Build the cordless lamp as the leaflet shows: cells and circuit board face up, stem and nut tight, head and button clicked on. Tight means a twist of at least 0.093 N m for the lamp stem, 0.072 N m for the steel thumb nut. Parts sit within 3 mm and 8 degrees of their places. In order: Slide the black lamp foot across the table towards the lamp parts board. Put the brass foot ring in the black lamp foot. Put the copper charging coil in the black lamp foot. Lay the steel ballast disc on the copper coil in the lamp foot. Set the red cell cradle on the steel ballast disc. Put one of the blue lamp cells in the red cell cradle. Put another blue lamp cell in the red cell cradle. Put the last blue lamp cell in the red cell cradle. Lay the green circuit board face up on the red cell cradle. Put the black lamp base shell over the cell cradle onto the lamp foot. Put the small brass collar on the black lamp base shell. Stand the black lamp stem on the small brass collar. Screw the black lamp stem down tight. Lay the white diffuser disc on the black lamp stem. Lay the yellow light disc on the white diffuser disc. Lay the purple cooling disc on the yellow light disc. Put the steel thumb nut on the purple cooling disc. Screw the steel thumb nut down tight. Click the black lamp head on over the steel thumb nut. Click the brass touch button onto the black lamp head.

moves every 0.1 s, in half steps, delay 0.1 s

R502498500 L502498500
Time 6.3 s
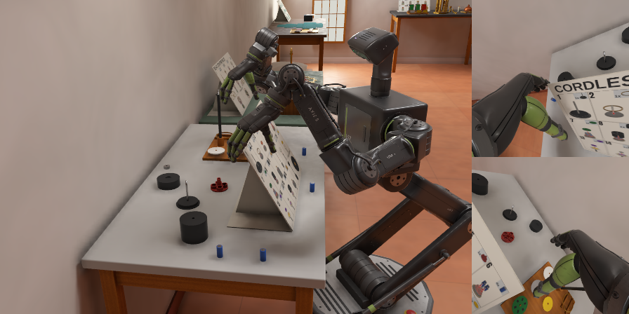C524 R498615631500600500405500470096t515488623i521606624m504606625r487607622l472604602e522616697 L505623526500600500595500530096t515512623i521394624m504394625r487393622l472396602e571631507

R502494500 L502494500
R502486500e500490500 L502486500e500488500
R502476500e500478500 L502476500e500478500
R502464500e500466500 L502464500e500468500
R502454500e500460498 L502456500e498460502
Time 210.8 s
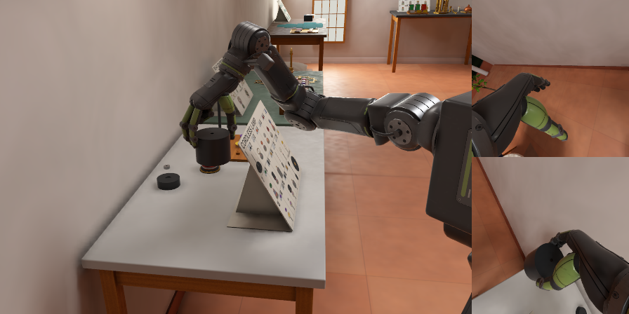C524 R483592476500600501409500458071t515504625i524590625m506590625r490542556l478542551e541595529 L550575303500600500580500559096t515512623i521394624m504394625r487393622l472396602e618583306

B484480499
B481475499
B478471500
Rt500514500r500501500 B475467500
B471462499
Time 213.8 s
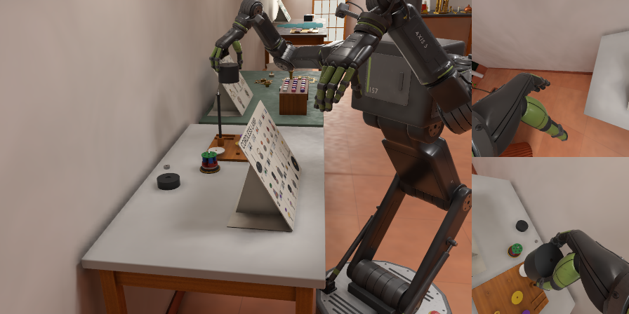C524 R488592656500600500409500459071t515504625i524590625m506590625r490543556l478542551e546595706 L551574482500600500582500558096t515512623i521394624m504394625r487393622l472396602e620583482

B493491500
B497496500
hold
hold
hold
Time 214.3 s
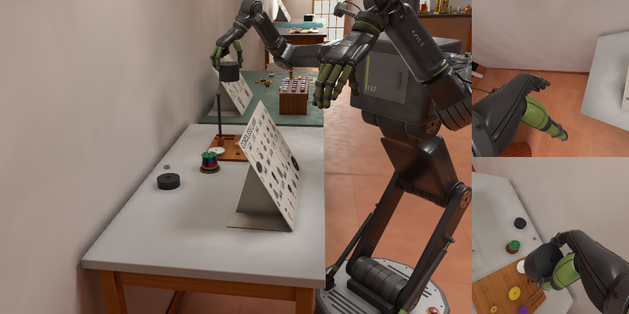C524 R488592660500600500409500459071t515504625i524590625m506590625r490543556l478542551e547595712 L551574486500600500582500558096t515512623i521394624m504394625r487393622l472396602e620583488

hold
hold
hold
hold
hold
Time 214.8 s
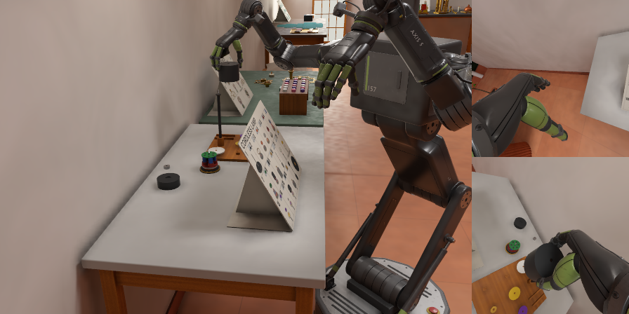C524 R488592661500600500409500460071t515504625i524590625m506590625r490543556l478542551e547595712 L551574486500600500582500558096t515512623i521394624m504394625r487393622l472396602e620583488

R493524482500498500500
R481554467500496500500 L503498500
R472576456500494500500
R468586451500494500500 L503498500
R468592448500494500500
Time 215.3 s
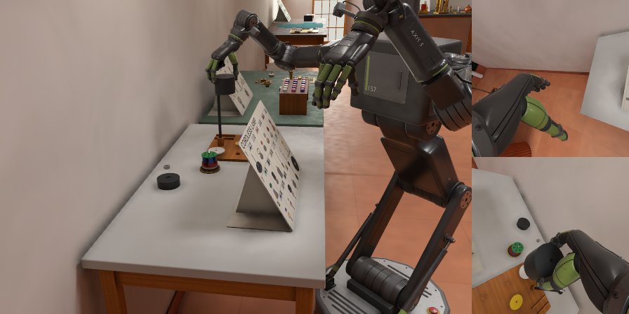C524 R483605654501600501410501457071t515504625i524590625m506590625r490543556l478542551e547597712 L551574486500600500582500558096t515512623i521394624m504394625r487393622l472396602e620583488

R470590447500494503500
R467588447500492503500
R465588448498492501500
R465590448498494501500e463390474
R468588451500494503500e450382448
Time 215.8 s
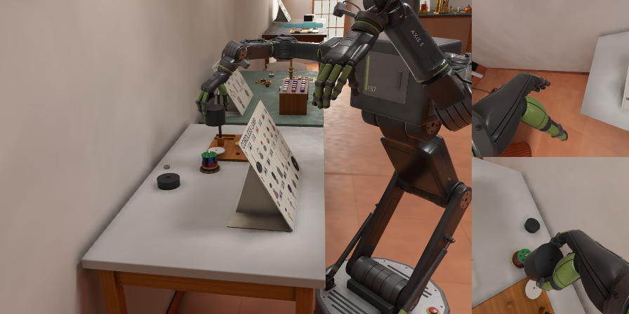C524 R473630640501600501413501451071t515504625i524590625m506590625r490543556l478542551e544587711 L551574486500600500582500558096t515512623i521394624m504394625r487393622l472396602e620583488

R473574460e448418439
R480552470498496501500
R490524482
R499506493
hold
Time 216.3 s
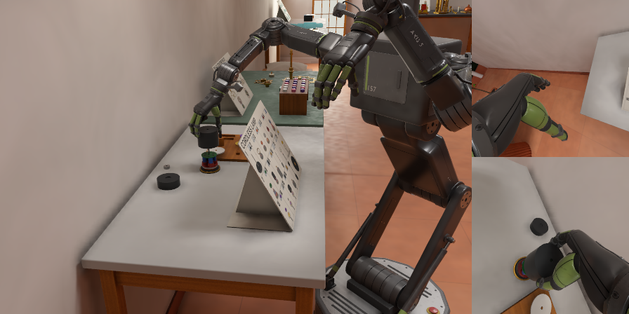C524 R467646632500600501415501448071t515504625i524590625m506590625r490543556l478542551e533568699 L551574486500600500582500558096t515512623i521394624m504394625r487393622l472396602e620583488

hold
R503500497498500501500
R503510495497500500500i498494500m501493500
R502532496
R500554500
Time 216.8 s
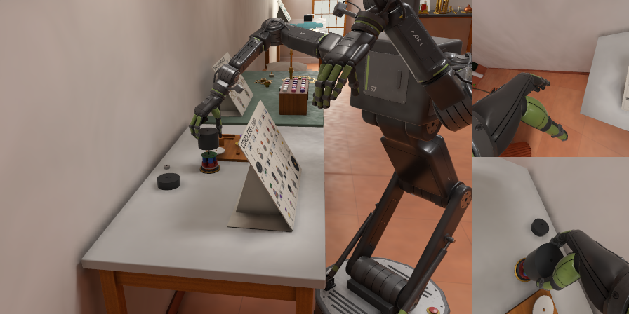C524 R467648631500600500415500448071t515504625i524590625m506590625r490543556l478542551e533568698 L551574486500600500582500558096t515512623i521394624m504394625r487393622l472396602e620583488

R501566502
R503564500
R504546499
R506526498
R504514499e490500485
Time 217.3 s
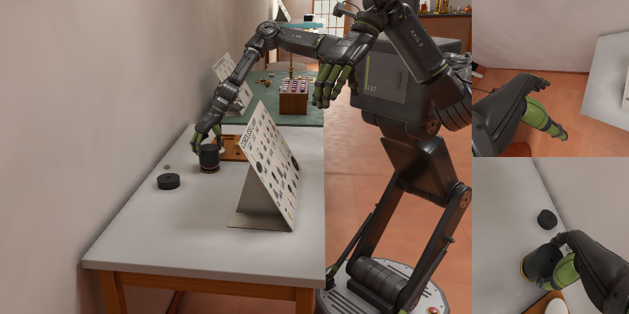C524 R467663631501600500415500448071t515504625i523590625m506590625r490543556l478542551e528571692 L551574486500600500582500558096t515512623i521394624m504394625r487393622l472396602e620583488

R503514500e488494479
R502514499
R503512500
R503506500
hold
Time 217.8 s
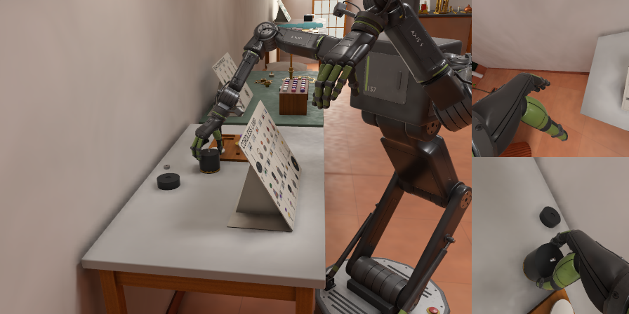C524 R467668631500600500415500448071t515504625i523590625m506590625r490543556l478542551e526571689 L551574486500600500582500558096t515512623i521394624m504394625r487393622l472396602e620583488

hold
hold
Rt500510500i500495501m500494500
Rt500504500i500498500m500498500
R503498500t500499500i500501500m500501500
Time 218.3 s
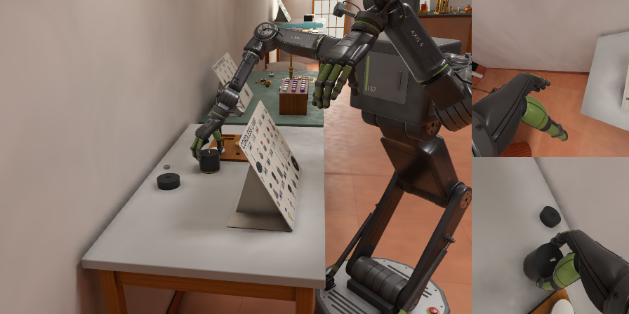C524 R467668631500600500415500448071t515504625i524590626m506590626r490543556l478542551e526572689 L551574486500600500582500558096t515512623i521394624m504394625r487393622l472396602e620583488

Rt500497500i500503500m500503500
Rt500495500i499505500m500505500
Rt500492500i500508500m500508500r500499502l501498502
Rt500494500r500498506l501497503
Ri500503500r500500505l500498505
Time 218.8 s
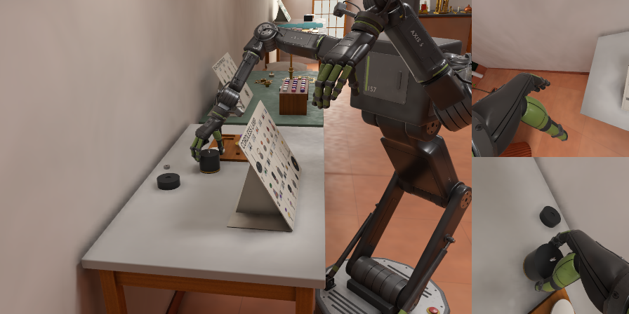C524 R467668631500600500415500448086t515496625i523598626m506597626r490542557l479541552e526572690 L551574486500600500582500558096t515512623i521394624m504394625r487393622l472396602e620583488

R503494500r500499503
R504474499r500500502l500499503
R504454499r500500502l501499502
R504442502r500500502l501500502
R504442502r500500502e511464504
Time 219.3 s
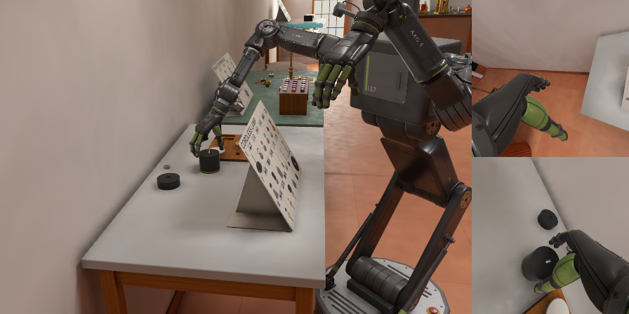C524 R467662631500600500415500448090t515495625i523599626m506599625r490541563l479538557e527569691 L551574486500600500582500558096t515512623i521394624m504394625r487393622l472396602e620583488

R506462501r500500502l500500501e506472498
Rl500500501e499486493
Rr500499501
Rt500505500i500495500m500494500r500499501
Rt500511500i500489500m500488500
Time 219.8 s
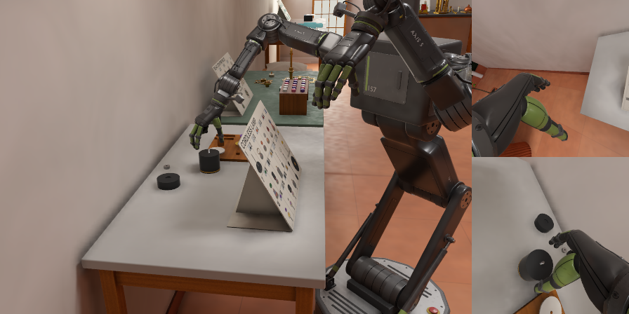C524 R468656631500600500415500448089t515495625i523599626m506599625r490540565l479539559e529564692 L551574486500600500582500558096t515512623i521394624m504394625r487393622l472396602e620583488

Ri500489500m500488500
R503496500t500509500i500490500m500488500
Rt500510500i500489500m500488500
Rt500510500i500489500m500488500
Rt500509500i500489500m500493500
